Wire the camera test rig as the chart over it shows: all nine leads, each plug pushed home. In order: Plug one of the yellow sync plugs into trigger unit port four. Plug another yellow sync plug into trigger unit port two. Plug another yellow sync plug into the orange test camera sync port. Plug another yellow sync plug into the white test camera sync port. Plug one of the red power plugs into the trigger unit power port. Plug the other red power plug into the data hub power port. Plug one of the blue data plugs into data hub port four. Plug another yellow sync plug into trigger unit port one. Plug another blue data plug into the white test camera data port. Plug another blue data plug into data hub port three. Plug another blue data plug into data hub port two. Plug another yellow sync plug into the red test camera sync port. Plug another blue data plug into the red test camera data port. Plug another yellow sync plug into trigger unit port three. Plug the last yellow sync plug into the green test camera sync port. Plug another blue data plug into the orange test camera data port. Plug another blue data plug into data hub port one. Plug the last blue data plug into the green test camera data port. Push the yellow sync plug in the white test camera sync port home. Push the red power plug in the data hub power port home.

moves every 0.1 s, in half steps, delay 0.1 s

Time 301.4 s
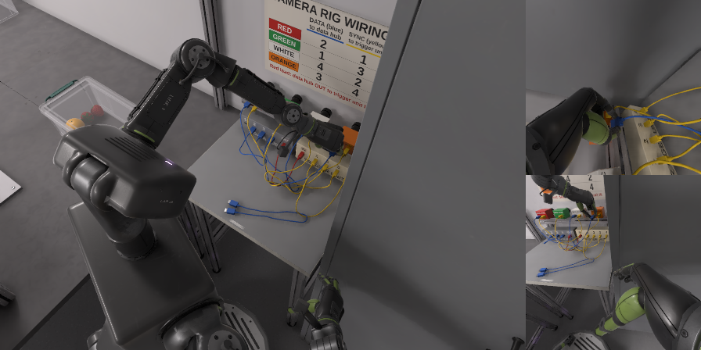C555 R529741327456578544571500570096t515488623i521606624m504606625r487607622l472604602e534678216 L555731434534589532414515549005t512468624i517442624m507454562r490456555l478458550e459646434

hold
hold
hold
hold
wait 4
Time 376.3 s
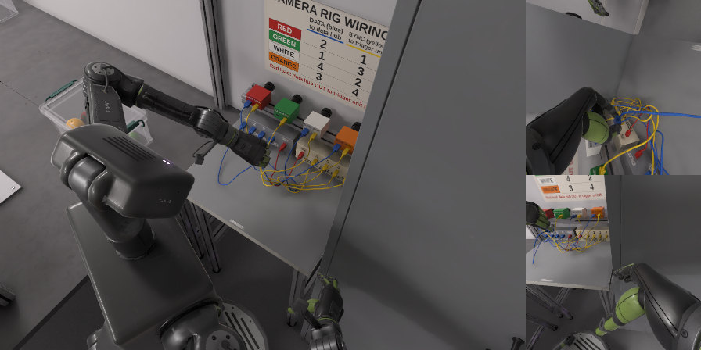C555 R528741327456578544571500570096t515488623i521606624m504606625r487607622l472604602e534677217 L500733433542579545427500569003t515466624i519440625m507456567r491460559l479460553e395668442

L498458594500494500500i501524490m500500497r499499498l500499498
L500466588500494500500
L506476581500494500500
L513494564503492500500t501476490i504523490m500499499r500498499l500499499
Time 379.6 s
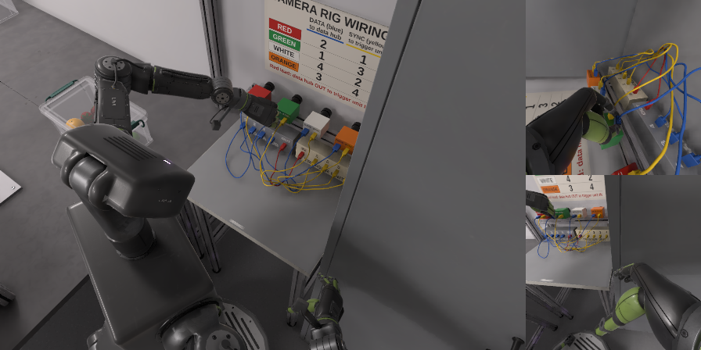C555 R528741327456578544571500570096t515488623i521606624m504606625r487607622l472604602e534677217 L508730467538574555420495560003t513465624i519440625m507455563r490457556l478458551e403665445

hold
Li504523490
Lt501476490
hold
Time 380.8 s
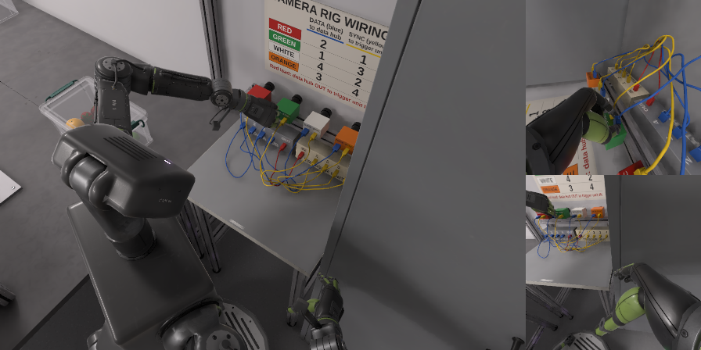C555 R528741327456578544571500570096t515488623i521606624m504606625r487607622l472604602e534677217 L509730468542569559423493563003t513465624i518440625m507455563r490457556l478458551e402666444

L504498502
L503498505
L504498509499502498500
L506498513
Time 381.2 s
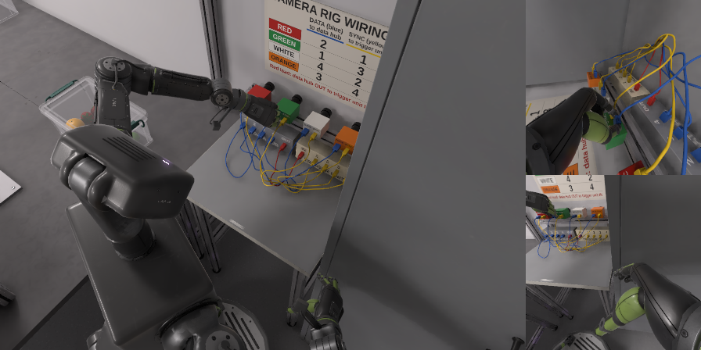C555 R528741327456578544571500570096t515488623i521606624m504606625r487607622l472604602e534677217 L509730469542569558423494563003t514465624i518440625m507455563r490457556l478458551e403666445

L506498513502502499500
L505496511
Lt501476490
hold
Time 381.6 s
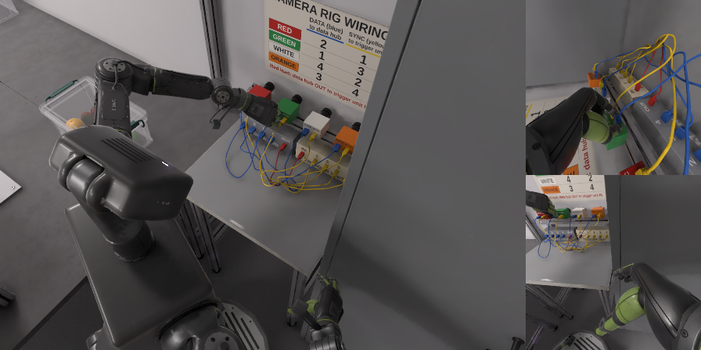C555 R528741327456578544571500570096t515488623i521606624m504606625r487607622l472604602e534677217 L509729469544569557424494565003t516465624i518440625m507455563r490457556l478458551e403667445

L502500510
L500500510502498499500
L498500511
L500500514
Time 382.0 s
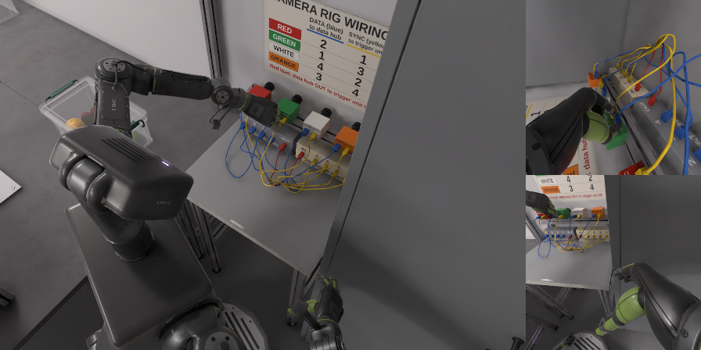C555 R528741327456578544571500570096t515488623i521606624m504606625r487607622l472604602e534677217 L509729469544569557424494565003t515465624i518440626m507455563r490457556l478458551e403667445

L501498516502500499500t501477491i503526489
hold
hold
L504500517
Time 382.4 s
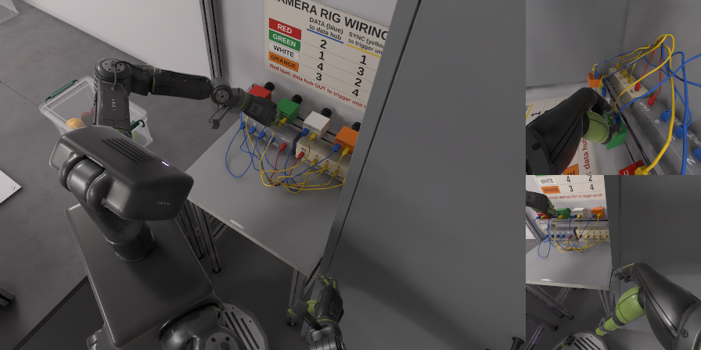C555 R528741327456578545571500570096t515488623i521606624m504606625r487607622l472604602e534677217 L509729469544569557425494565003t515465624i515439626m507455563r490457556l478458551e403667444

hold
Lt500477491i505527488
hold
L501498512
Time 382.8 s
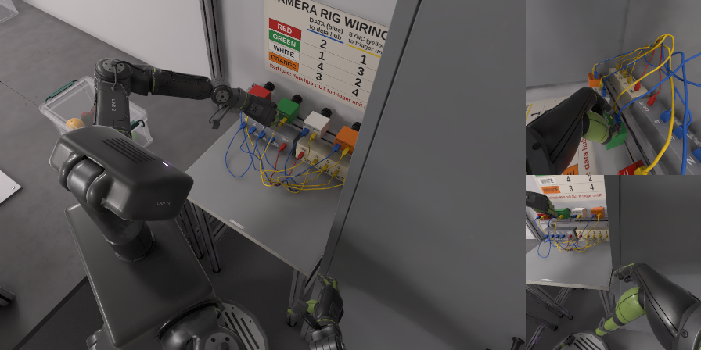C555 R528741327456578544571500570096t515488623i521606624m504606625r487607622l472604602e534677217 L509729469544569557425494565003t515465624i515439626m507455563r490457556l478458551e403667445

L499498506
L497498500
L497500495500496500500
L497498495
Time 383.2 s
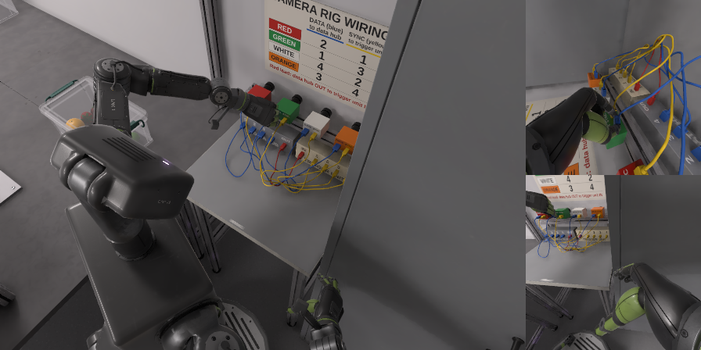C555 R528741327456578544571500570096t515488623i521606624m504606625r487607622l472604602e534677217 L508729469544569558424494565003t511465624i517440625m507455563r490457556l478458551e402667444

hold
hold
L498498497
Lt508476491i503524489
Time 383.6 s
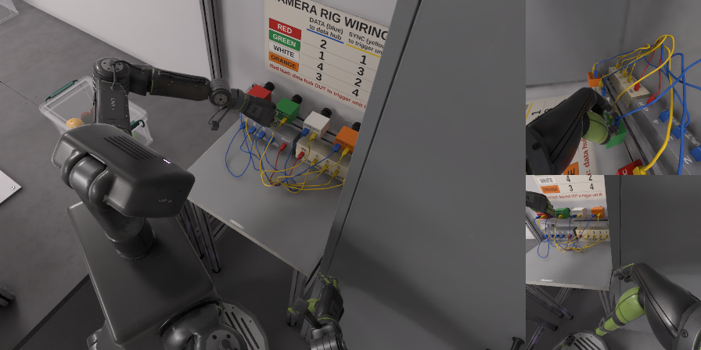C555 R528741327456578544571500570096t515488623i521606624m504606625r487607622l472604602e534677217 L508729469543569558423494564002t508465623i517441625m507455563r490457556l478458551e401667444

hold
hold
Lt509476491
hold
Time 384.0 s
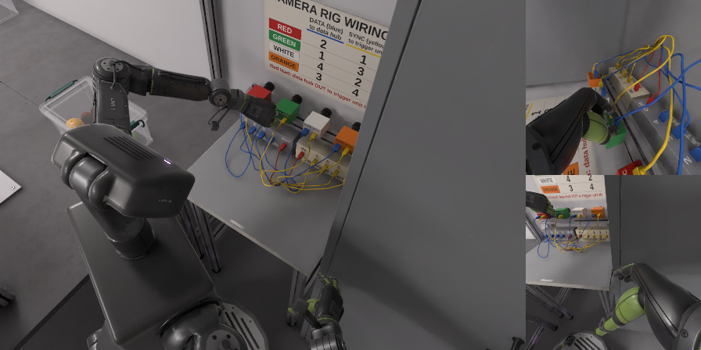C555 R528741327456578544571500570096t515488623i521606624m504606625r487607622l472604602e534677217 L508730468543569558423494564002t508465623i517441625m507455563r490457556l478458551e401667444

hold
Lt510476490
L499498498499498498500
L499500498494494492500
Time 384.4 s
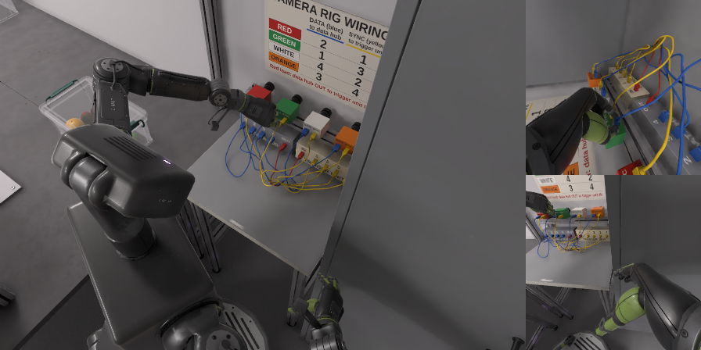C555 R528741327456578544571500570096t515488623i521606624m504606625r487607622l472604602e534677217 L508730468543569558423494564002t509465623i517441625m507455563r490457556l478458551e401667444

L498502497490490485500
L495500496489488484500
L496500498489486484500
Re500498500 L496502498487486482500e488518496
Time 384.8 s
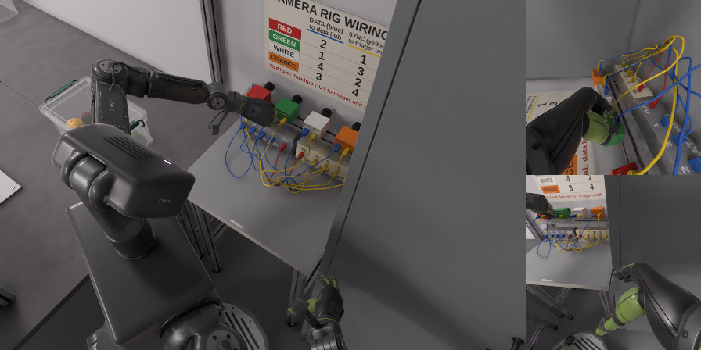C555 R528741327456578544571500570096t515488623i521606624m504606625r487607622l472604602e534677217 L508730468545569557419505558003t511466623i517441625m507455563r490457556l478458551e399668444

L498502497489488484500
L498502497492490486500
Re497502500 L501498494494490487500
L497500495493490490500
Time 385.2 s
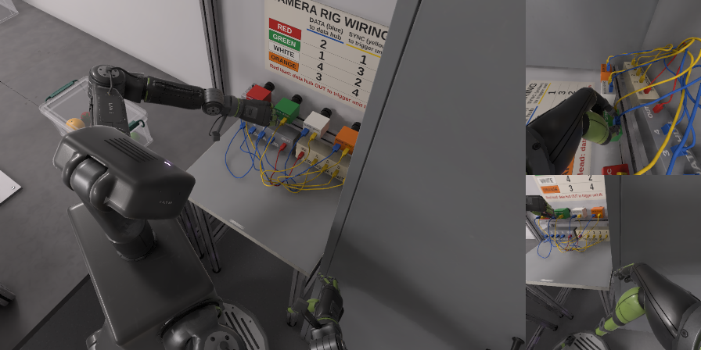C555 R529741327456578544571500570096t515488623i521606624m504606625r487607622l472604602e534678216 L508731468549568555416520550003t511466624i517441625m507455563r490457556l478458551e396672443

L497496500494490487500
L499502498492492489500e489524491
Re497500502 L498500497493492490500
L498498501496494491500
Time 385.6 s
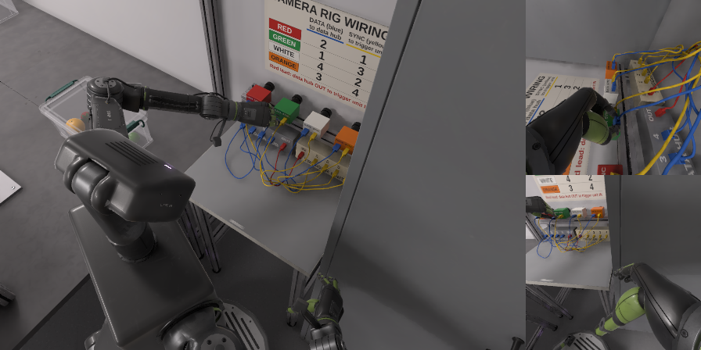C555 R528741327456578544571501570096t515488623i521606624m504606625r487607622l472604602e535677217 L508731467550567554415529544003t511466624i517441625m507455563r490457556l478458551e393680441

hold
hold
hold
hold
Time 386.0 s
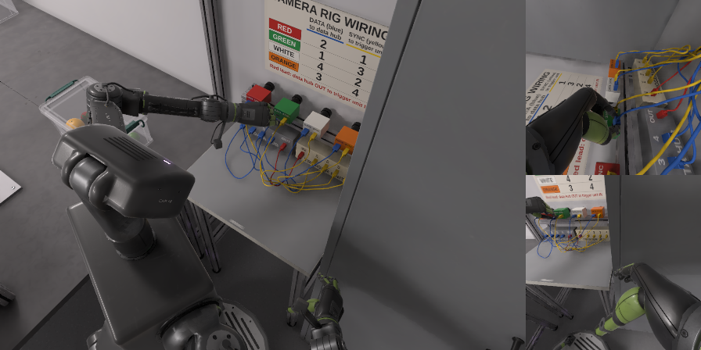C555 R528741327456578544571501570096t515488623i521606624m504606625r487607622l472604602e534678217 L508731468552566554415533541003t511466624i517441625m507455563r490457556l478458551e392683440

L502496496502500506500
L503494498504500512500
L503490500504500512500
L500492500504500512500
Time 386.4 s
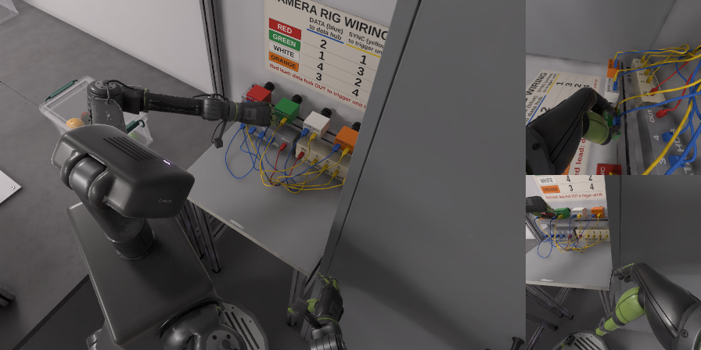C555 R528741327456578544571501570096t515488623i521606624m504606625r487607622l472604602e534678217 L508731467550567555414530541003t512466624i517441625m507455563r490457556l478458551e394680441

L498494501
L500496503
L501498504
L503498505500502500500
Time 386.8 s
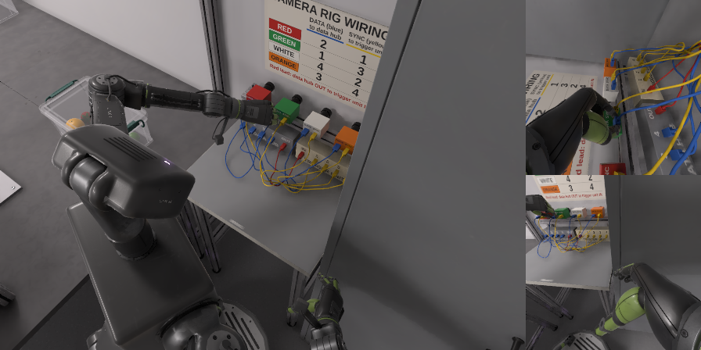C555 R528741327456578544571500570096t515488623i521606624m504606625r487607622l472604602e534678217 L508730468545569556412523542003t512466624i517441625m507455563r490457556l478458551e395677442

L503498505
L503496508502502499500
hold
hold
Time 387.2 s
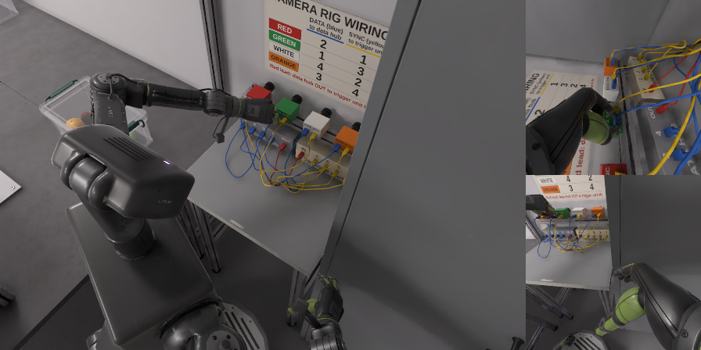C555 R528741327456578544571500570096t515488623i521606624m504606625r487607622l472604602e534678217 L509730469546569556413523542003t512466624i517441625m507455563r490457556l478458551e396676442

hold
Lt506471488i504527487
Lt506469487i504529486
Lt507468486i505529485
Le498514497
Li505530485
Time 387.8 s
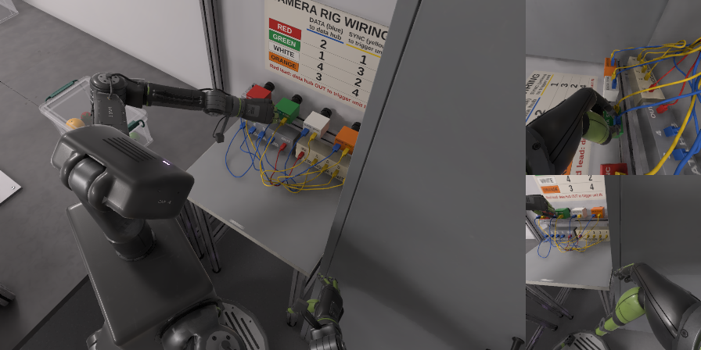C555 R528741327456578544571500570096t515488623i521606624m504606625r487607622l472604602e534678217 L509730470546569556413523543003t513466624i517441625m507455563r490457556l478458551e396676442

Le498518497
hold
Le497520495
Le495526493
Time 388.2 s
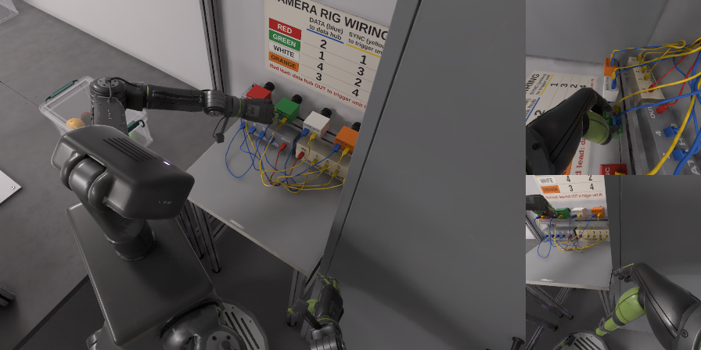C555 R528741327456578544571500570096t515488623i521606624m504606625r487607622l472604602e534678217 L509730469546569556413523543003t512466624i516441625m507455563r490457556l478458551e396680442

hold
L501498504e498526494
Lt506469486e497530492
Le496532491
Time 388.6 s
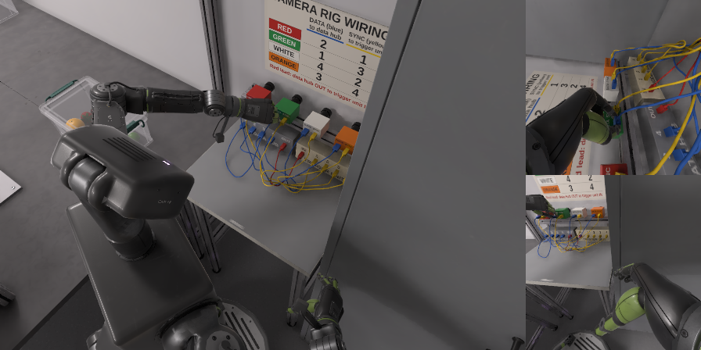C555 R528741327456578544571500570096t515488623i521606624m504606625r487607622l472604602e534678217 L509730470546569556413523543003t513466624i516441625m507455563r490457556l478458551e395684440

Le499532491
Le499536488
Le500542486
Le503548483
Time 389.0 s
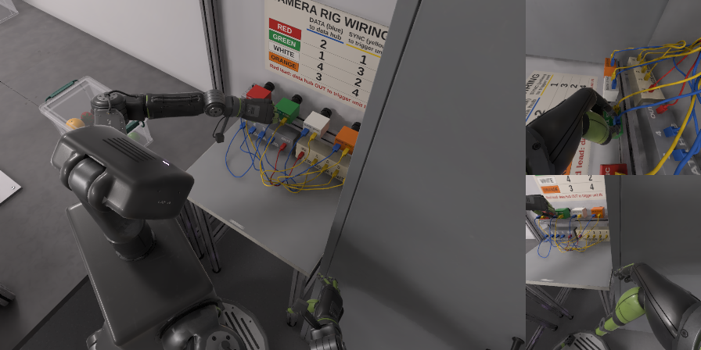C555 R528741327456578544571500570096t515488623i521606624m504606625r487607622l472604602e534678217 L509730469546569555413523543003t512466624i516441625m507455563r490457556l478458551e394691438

L500500507502502499500e504542485
L499502513503506498500
L499502520505508497500
L501500526505508497500
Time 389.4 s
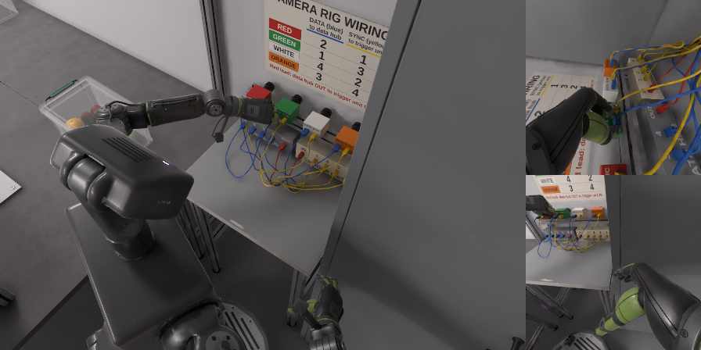C555 R528741327456578544571500570096t515488623i521606624m504606625r487607622l472604602e534678217 L509731470548569555414524546003t512466624i516441625m507455563r490457556l478458551e394698436

L503500532504506499500
L505500535504504499500
L508500539503502498500
hold
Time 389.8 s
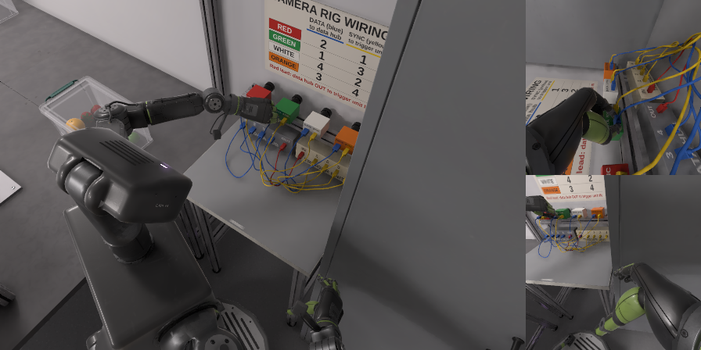C555 R528741326456578545571500570096t515488623i521606624m504606625r487607622l472604602e534678217 L509731470552567552418523552002t514465623i516440625m507455563r490457556l478458551e395698436

hold
hold
L499500513501494502500
L499500498500486503500
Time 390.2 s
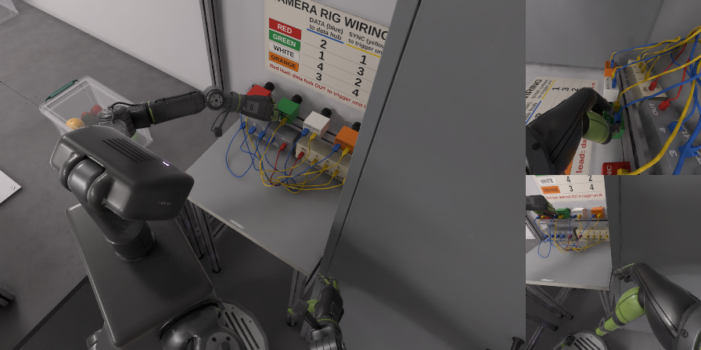C555 R528741327456578544571500570096t515488623i521606624m504606625r487607622l472604602e534678217 L510730473553567552418524553001t515463623i516439626m507455563r490457556l478458551e396700436

L499498488498482501500e490476507
L500498490e493484505
hold
hold
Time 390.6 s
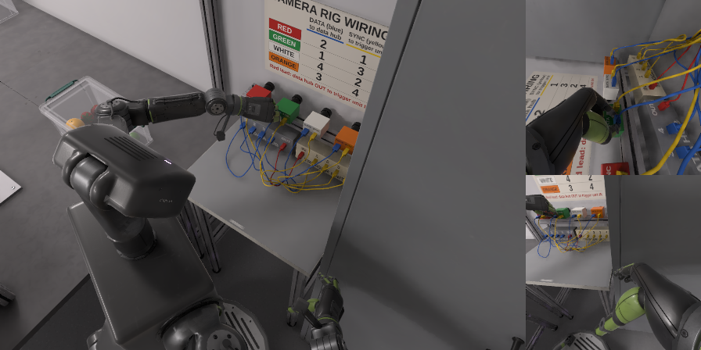C555 R529741327455578544571501570096t515488623i521606624m504606625r487607622l472604602e534678217 L510731472547568556414523545002t513464623i515439626m507455563r490457556l478458551e395696437

hold
Lt504481493i503520492
Lt501497499i501504499
Lt500502500i500498500
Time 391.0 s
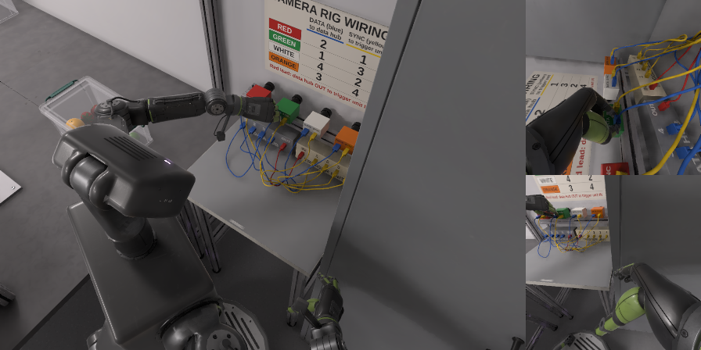C555 R528741327456578544571500570096t515488623i521606624m504606625r487607622l472604602e534678217 L510731472547568556414523545003t512465623i515439626m507455563r490457556l478458551e395696437

Lt500503500i499496500
Lt501506500i500494500m500500502r500501501l500501501
Lt503506500m500499504r500503503
Li500498500m500501506r500502506l501502505
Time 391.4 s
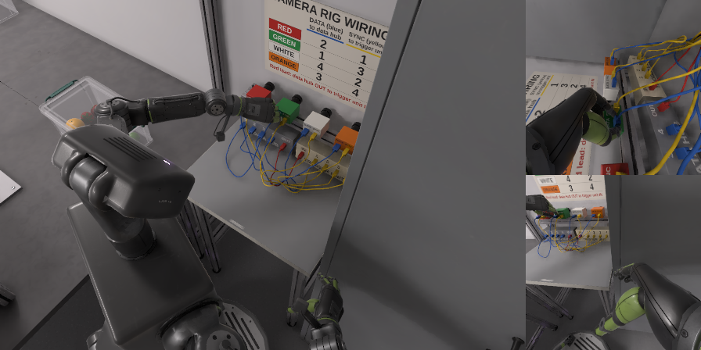C555 R528741327456578544571500570096t515488623i521606624m504606625r487607622l472604602e534678217 L510731471547568556414523545010t513470624i515434626m507455564r490458557l478459551e395696437

Lt502502501m500503506l501501504
L497496495m499501506r500500503l501501506
L492492489m499500505r500500502l500501504
L488484476i500500499m500500502r500500502l500501504
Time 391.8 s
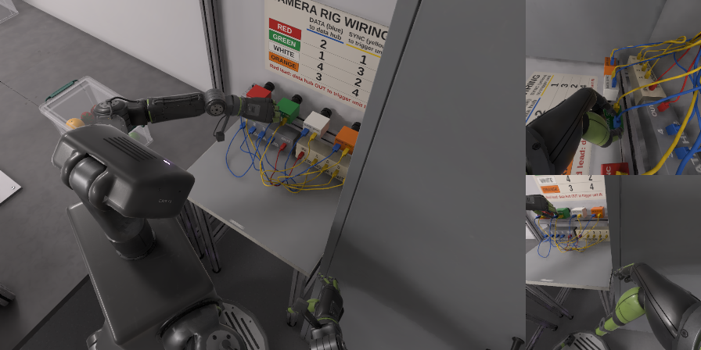C555 R528741327456578544571501570096t515488623i521606624m504606625r487607622l472604602e534678217 L509730471547568556414523545013t515473624i515433626m506457571r490460562l479460557e394695437

L486472463500502503500m500500502r500500502l500500502
L496462452500506510500i500501500r500500502
L519456440499508516500r500500502
L544458437499510520500
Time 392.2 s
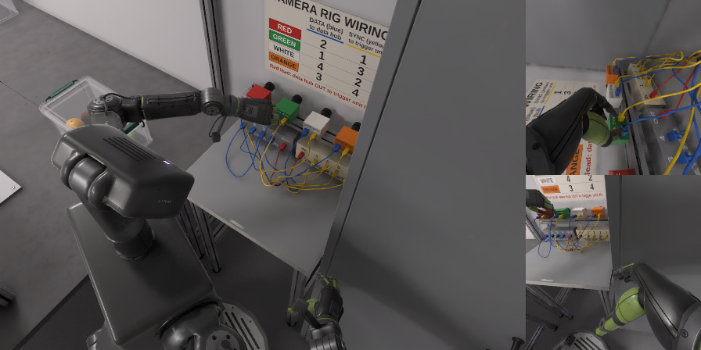C555 R528741327456578544571500570096t515488623i521606624m504606625r487607622l472604602e534678217 L508724462546570555414519547013t515473625i515433625m506457574r490460565l478461560e392692437

L566472437500512522500
L577486439502512520500t500497499i500503499
L580496444501510519500t501491498i501509498m500500499r500500499l500500499
L576504454500508514500t500497499i500503499m500500501r500500501l501500500
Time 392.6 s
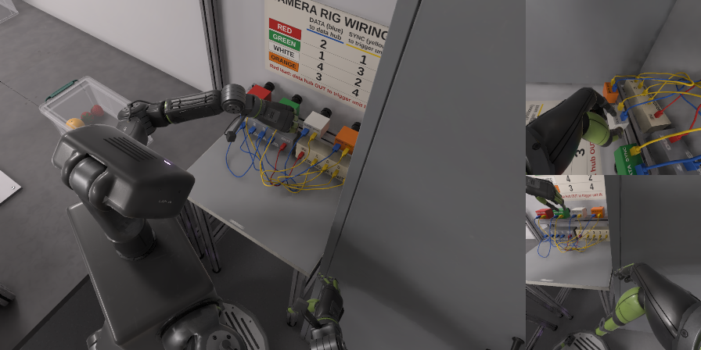C555 R528741327456578544571500570096t515488623i521606624m504606625r487607622l472604602e534678217 L521720451540576552416507554012t515473624i515434625m506457574r490460566l478461560e410701439

L563516471500506510500t501491498i501509498m500500499r500500499l501500499
L547524487t499502501i499497501m500500501r500500501l500500501
L528526498t500498500i500502500m500500499r500500499l500500499
L514526502t499505502i499495502m500500501r500500501l500500501
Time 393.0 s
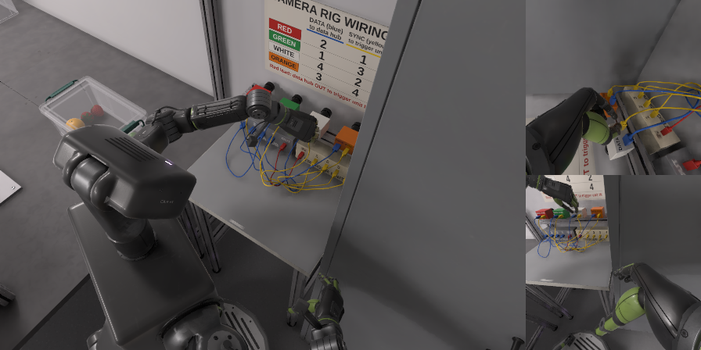C555 R529741327456578544571500570096t515488623i521606624m504606625r487607622l472604602e534678217 L536724444535579550418500557003t515466623i516440624m506457574r490460566l479461559e428706438

L505524507t500503501
L501520504
L500514503i500499500
L500508503
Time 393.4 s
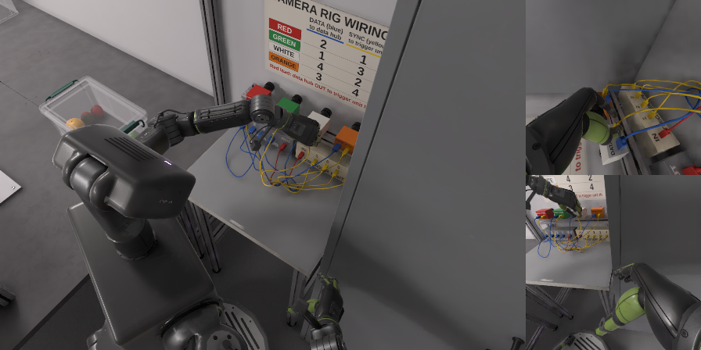C555 R528741327456578544571500570096t515488623i521606624m504606625r487607622l472604602e534678217 L537729445535579550418500557007t515469624i515437626m506457574r490460566l479461560e430708436

L498502501
hold
L497498500
hold
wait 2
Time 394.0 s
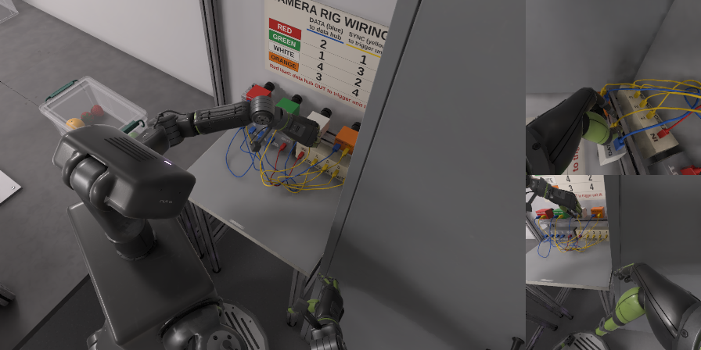C555 R529741327456578544571500570096t515488623i521606624m504606625r487607622l472604602e534678217 L538730445535579550418501557008t515469625i515437626m506457574r490460566l479461560e429708436

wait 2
Lt500494500i501506500
L496496501
hold
Lt500494498i500506498m500500499r500500499l500500499
L500500503t500499500i500501500m499500500r499500500
